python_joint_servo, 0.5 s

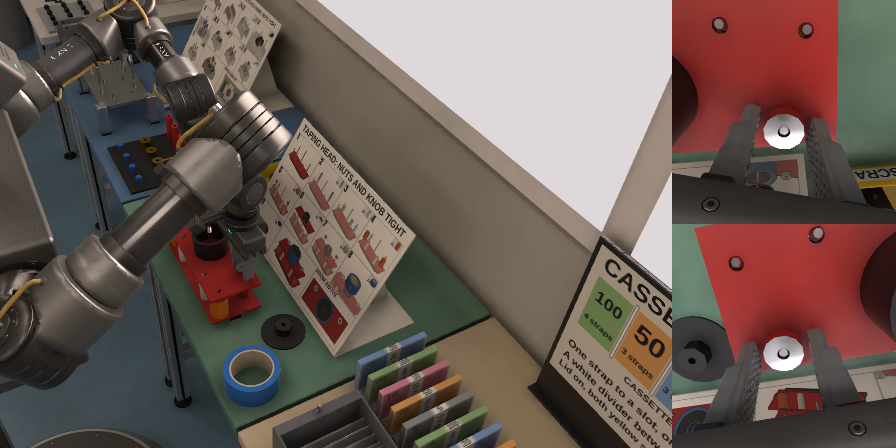R joints 123 -5 -131 107 -39 20 -165, 457 -22 104, -1 1 -100, -7 100 1, 36. L joints 108 24 -111 118 -70 9 164, 456 167 102, 0 0 -100, 31 95 0, 36. Torso joints 691. Camera 105 -903 1064, 40 63 -66, 87 -49 6
right.servo_j([2.145, -0.090, -2.294, 1.868, -0.677, 0.355, -2.873])
right.gripper.move(0.036)
left.servo_j([1.892, 0.420, -1.938, 2.065, -1.230, 0.154, 2.869])
left.gripper.move(0.036)
torso.move(0.691)

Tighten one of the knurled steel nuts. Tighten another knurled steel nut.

right.servo_j([2.102, -0.062, -2.226, 1.857, -0.773, 0.343, -2.353])
right.gripper.move(0.002)
left.servo_j([1.902, 0.418, -1.954, 2.065, -1.216, 0.155, 2.321])
left.gripper.move(0.000)
